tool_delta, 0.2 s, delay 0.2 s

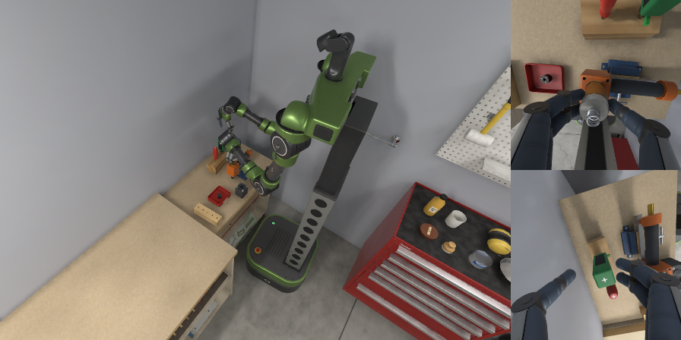R -101 1204 1377, 0 100 0, 71 0 -70, 57, tips 0 -38 145, 12 36 146, -12 37 147. L -34 1270 1175, -1 100 1, 58 0 82, 30, tips 0 24 145, 12 -23 146, -12 -23 146. Base. Camera 2218, 6 76 65, 100 -8 0

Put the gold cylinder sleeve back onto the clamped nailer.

R500500500500500500501t500500500i500500500m500501500 L497500506500512500485t500489497i500508497m500510497 B500500500
